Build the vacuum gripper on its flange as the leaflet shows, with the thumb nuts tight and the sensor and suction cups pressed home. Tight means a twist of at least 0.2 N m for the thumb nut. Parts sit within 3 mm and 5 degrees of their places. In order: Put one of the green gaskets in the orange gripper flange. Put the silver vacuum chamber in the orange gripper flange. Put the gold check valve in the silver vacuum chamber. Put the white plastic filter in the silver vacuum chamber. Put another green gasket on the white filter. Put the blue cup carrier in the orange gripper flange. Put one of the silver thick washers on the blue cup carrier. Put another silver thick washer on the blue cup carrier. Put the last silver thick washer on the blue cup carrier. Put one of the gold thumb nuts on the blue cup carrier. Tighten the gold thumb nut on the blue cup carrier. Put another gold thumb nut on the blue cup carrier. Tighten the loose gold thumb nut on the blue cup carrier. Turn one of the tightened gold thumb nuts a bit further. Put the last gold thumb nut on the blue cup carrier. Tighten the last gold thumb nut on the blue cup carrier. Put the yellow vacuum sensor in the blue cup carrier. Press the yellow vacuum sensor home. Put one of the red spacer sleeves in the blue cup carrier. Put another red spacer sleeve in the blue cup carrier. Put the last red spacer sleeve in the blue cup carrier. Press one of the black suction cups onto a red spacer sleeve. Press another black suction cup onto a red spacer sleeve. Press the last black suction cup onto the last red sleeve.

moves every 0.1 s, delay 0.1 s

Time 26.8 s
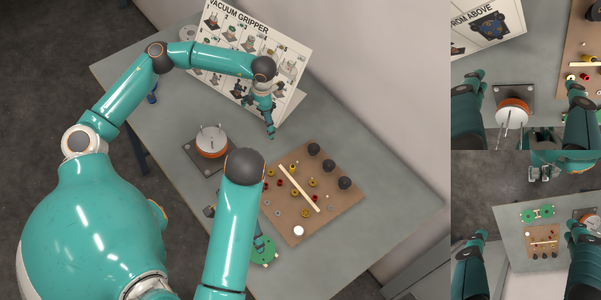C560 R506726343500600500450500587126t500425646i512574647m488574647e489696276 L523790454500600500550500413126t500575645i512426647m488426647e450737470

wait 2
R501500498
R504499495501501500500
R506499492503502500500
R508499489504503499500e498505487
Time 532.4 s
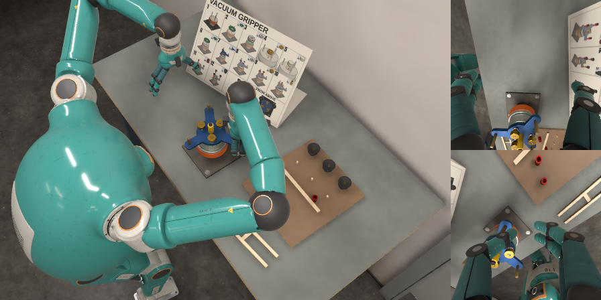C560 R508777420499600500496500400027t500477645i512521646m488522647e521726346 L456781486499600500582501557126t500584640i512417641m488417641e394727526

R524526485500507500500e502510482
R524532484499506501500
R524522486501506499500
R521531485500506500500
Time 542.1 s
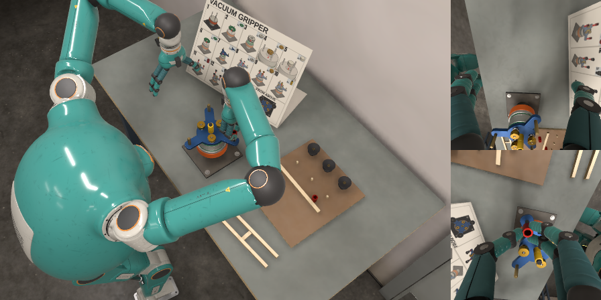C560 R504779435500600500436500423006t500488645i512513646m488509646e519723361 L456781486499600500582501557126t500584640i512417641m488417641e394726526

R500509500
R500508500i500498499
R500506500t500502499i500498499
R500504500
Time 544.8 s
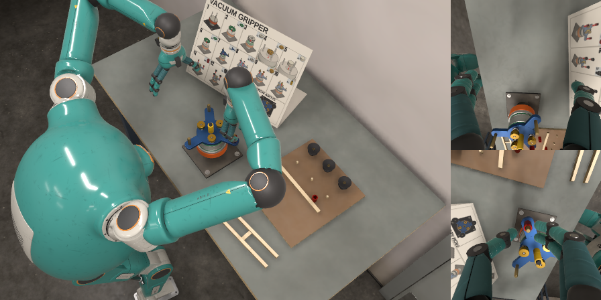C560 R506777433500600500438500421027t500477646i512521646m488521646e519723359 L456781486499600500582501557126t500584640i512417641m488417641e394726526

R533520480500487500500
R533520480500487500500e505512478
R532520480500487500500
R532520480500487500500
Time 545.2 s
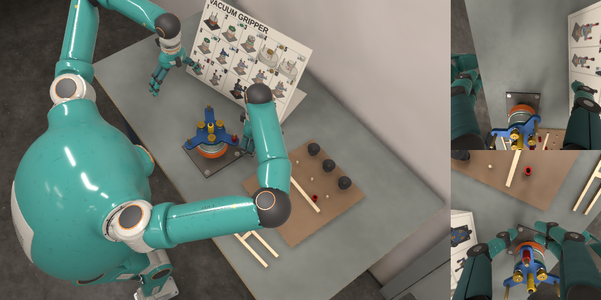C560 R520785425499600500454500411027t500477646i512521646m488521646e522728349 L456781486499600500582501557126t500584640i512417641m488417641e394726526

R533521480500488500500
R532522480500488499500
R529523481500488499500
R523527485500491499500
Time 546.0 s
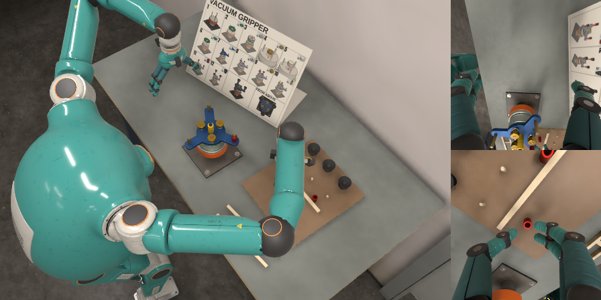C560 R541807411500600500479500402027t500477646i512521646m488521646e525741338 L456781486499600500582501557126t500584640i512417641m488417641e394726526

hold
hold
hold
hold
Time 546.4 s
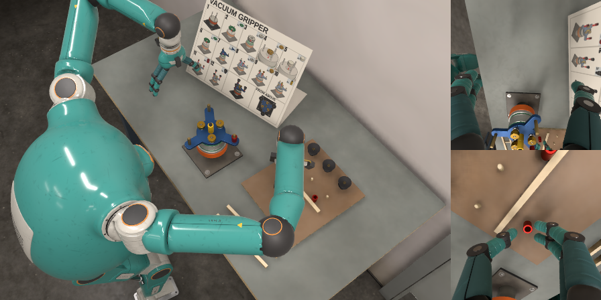C560 R541809411500600500480500402027t500477646i512521646m488521646e525741338 L456781486499600500582501557126t500584640i512417641m488417641e394726526

R500503500
R500506499
R500508499
R500507499
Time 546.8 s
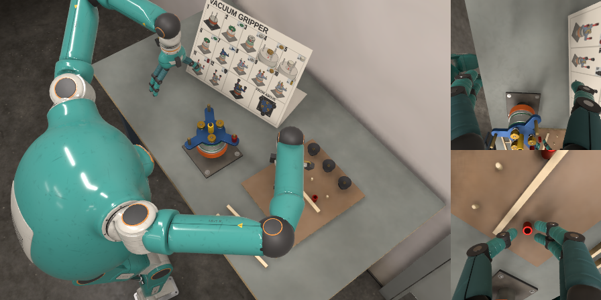C560 R541811411500600500479500402027t500477646i512521646m488521646e525742338 L456781486499600500582501557126t500584640i512417641m488417641e394726526

R500506500
R500504501
hold
hold
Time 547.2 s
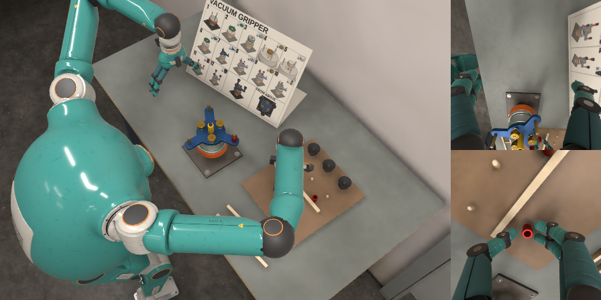C560 R541814411500600500479500402027t500477646i512521646m488521646e525743338 L456781486499600500582501557126t500584640i512417641m488417641e394726526

hold
Rt500506500i500496501m500496501
hold
Rt500506500i500495500m500496500
Rt500506500i500494500m500494500
Rt500506500i500494500m500494500
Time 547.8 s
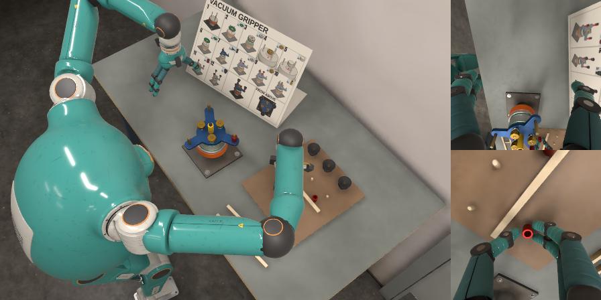C560 R541814411500600500479500402019t500482646i512519647m488518647e525743338 L456781486499600500582501557126t500584640i512417641m488417641e394726526

Rt500506500i500494500
Rt500501500i500494500
Rt500503498i500497498m500497498
Rt500507497i500496498m500495498
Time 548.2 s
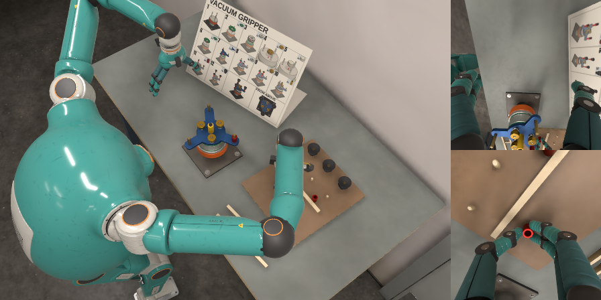C560 R541813411500600500479500402010t500487646i512513648m488514647e525743338 L456781486499600500582501557126t500584640i512417641m488417641e394726526

Rt500507497i500497498m500496498
Rt500506498m500497499
hold
Rm500496499
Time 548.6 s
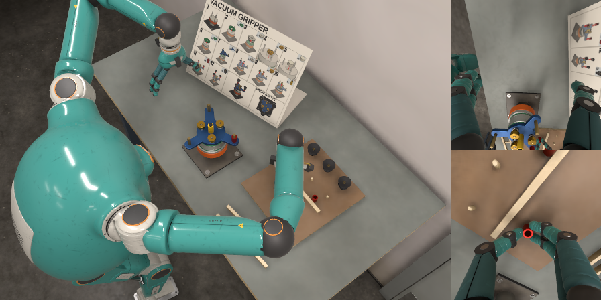C560 R541814411500600500479500402009t500487646i512513647m488513647e525743338 L456781486499600500582501557126t500584640i512417641m488417641e394726526

hold
hold
Ri500496498
hold
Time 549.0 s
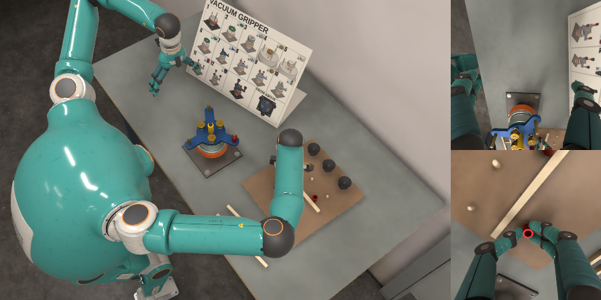C560 R541814411500600500479500402009t500487646i512513647m488513647e525743338 L456781486499600500582501557126t500584640i512417641m488417641e394726526

hold
R500499500
R500497500
R499494500
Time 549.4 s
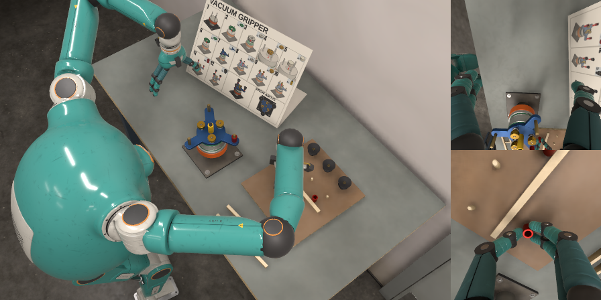C560 R541813411500600500479500402009t500487646i512513646m488513647e525743338 L456781486499600500582501557126t500584640i512417641m488417641e394726526

R499491500
R499488500
R498485500500501500500
R495481499500502500500
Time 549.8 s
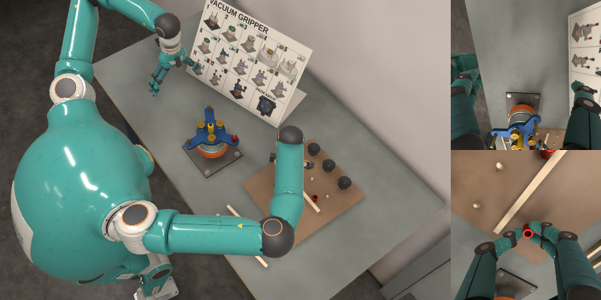C560 R540809411500600500479500402009t500487646i512513646m488513647e525741338 L456781486499600500582501557126t500584640i512417641m488417641e394726526

R492477500500502500500
R488477501500503500500
R485480501500504500500
R482483501499506500500
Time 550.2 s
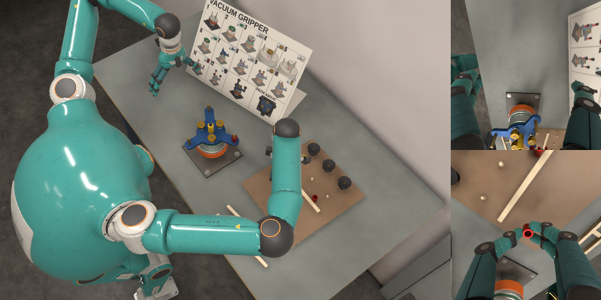C560 R536800411500600501475501403009t500487646i512513646m488513647e524737337 L456781486499600500582501557126t500584640i512417641m488417641e394726526

R478485502499506501500
R477486503500506501500
R477487503500506500500
R477487503500506500500
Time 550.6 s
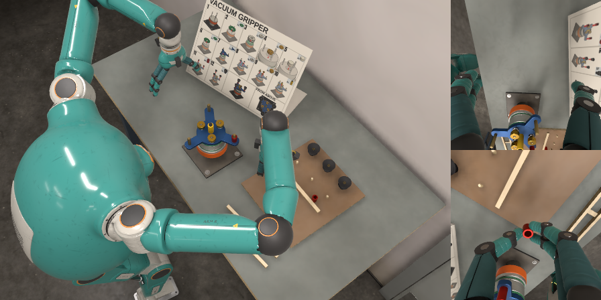C560 R528794412500600500468500405009t500487646i512513646m488513647e523734337 L456781486499600500582501557126t500584640i512417641m488417641e394726526

R477488502500505500500
R478488502500505501500e497489502
R478487502500506501500
R477487503500506500500
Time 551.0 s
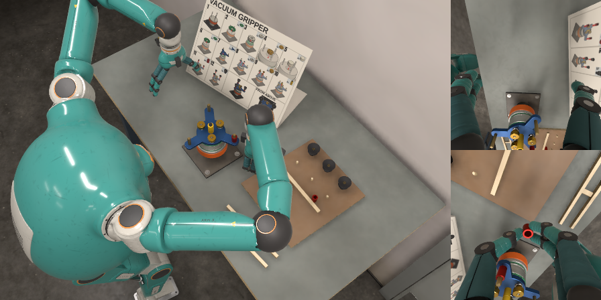C560 R517787413500600500459500409009t500487646i512513646m488513647e522730338 L456781486499600500582501557126t500584640i512417641m488417641e393726526

R477489503500505500500
R478486503500505500500
R477486502500506501500
R476487502500506501500
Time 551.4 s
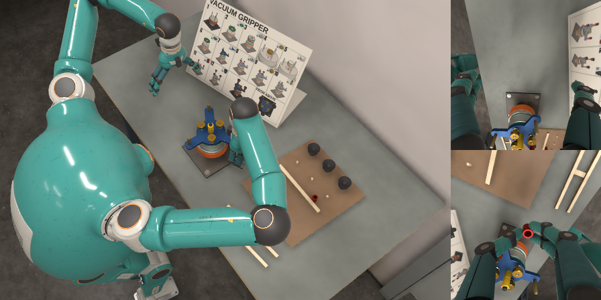C560 R507782414500600500451500413009t500487646i512513646m488513647e521726340 L456781486499600500582501557126t500584640i512417641m488417641e393725526

R477487503500506500500
R477489505500506500500
R477491508500506501500
R477493510499506501500e495489516
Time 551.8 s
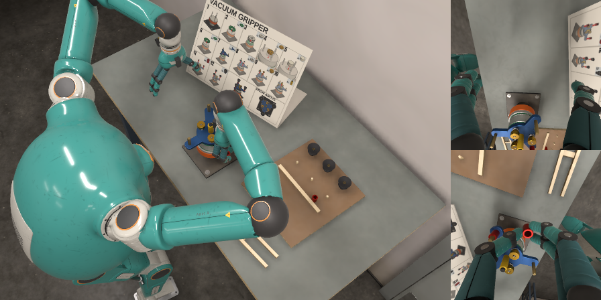C560 R497777416500600501444500417009t500487646i512513646m488513647e519722343 L456781486499600500582501557126t500584640i512417641m488417641e393725526

R476494511500506500500 Le500504500
R476496512500506500500
R477494514500506500500i500497499m500495498
R478498514500507501500
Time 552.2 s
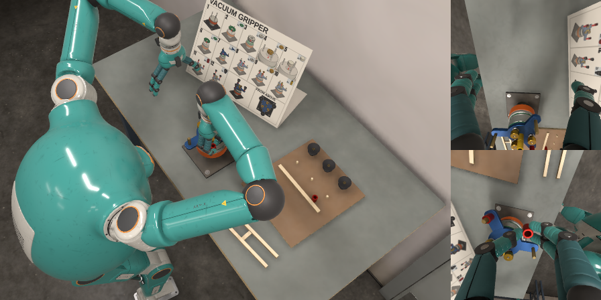C560 R487774421500600500436500423009t500487646i512513646m488513647e517717351 L456781486499600500582501557126t500584640i512417641m488417641e393726526

R478498514500507500500
R478497513500507500500
R478497512500507500500
R480499511501505500500
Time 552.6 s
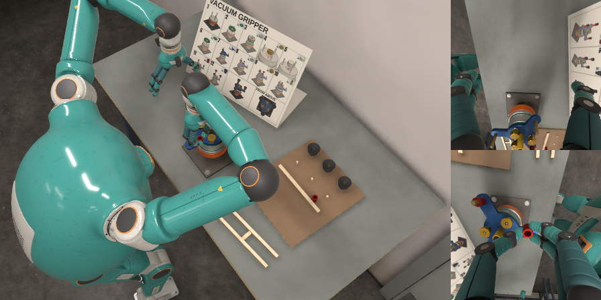C560 R479774426500600500429500429008t500487646i512513646m488513647e515714360 L456781486499600500582501557126t500584640i512417641m488417641e393726526

R482502510501503500500
R486504508500501501500
R491504506
R496503503
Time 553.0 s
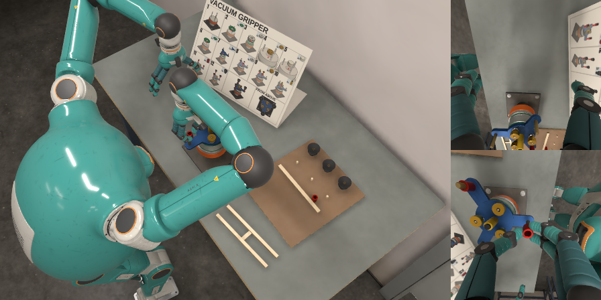C560 R471774430500600500426500433008t500487646i512513646m488513647e512712367 L456781486499600500582501557126t500584640i512417641m488417641e393726526

hold
hold
hold
R499501500
R499503500
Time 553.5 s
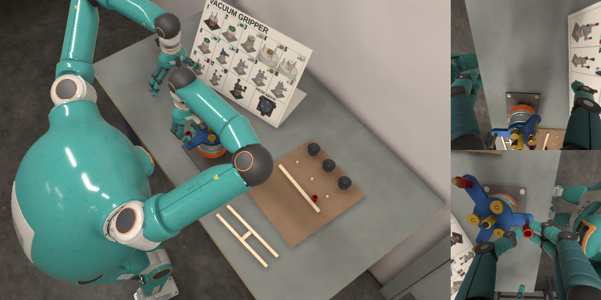C560 R470775431499600500426500433008t500487646i512513646m488513647e512712369 L456781486499600500582501557126t500584640i512417641m488417641e393726526

R499504500
R500504500
R500503500
R500503500
